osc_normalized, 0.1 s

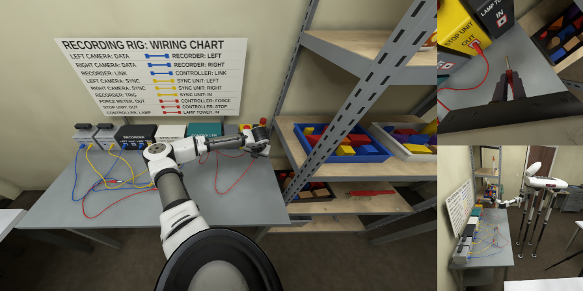R 750 -193 90, 37 -17 -91, -40 -92 1, 12. Base. Head 0 46. Camera 251 0 671, 70 0 -72, 0 -100 0

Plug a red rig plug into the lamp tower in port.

[0.049, -0.059, -0.021, -0.001, -0.004, 0.142, 1.00, 0.000, 0.000, 0.000, 0.000, 0.000]
